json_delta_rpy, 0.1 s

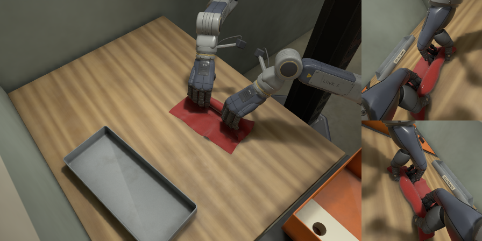R 518 -58 836, 1 0 -100, 75 66 1, 21, tips 22 30 123, 21 71 126, 4 61 124, -13 57 122, -28 59 109. L 498 61 838, 1 0 -100, -93 37 -1, 21, tips 21 -31 123, 20 -71 126, 4 -63 125, -12 -59 121, -28 -61 110. Base. Camera 927 405 1574, -32 -49 -81, -80 60 -5

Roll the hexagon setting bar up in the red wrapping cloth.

{"right": {"position": {"x": -0.5, "y": -0.2, "z": 4.0}, "rotation": {"roll": -0.2, "pitch": 2.5, "yaw": 0.0}, "grip": 0.05}, "left": {"position": {"x": -0.6, "y": -0.1, "z": 3.8}, "rotation": {"roll": -0.5, "pitch": 1.9, "yaw": -0.1}, "grip": 0.06, "thumb": {"thumb_x": 0.4, "thumb_y": -0.6, "thumb_z": 1.0}, "ring": {"ring_x": 0.0, "ring_y": 1.8, "ring_z": -0.1}}}
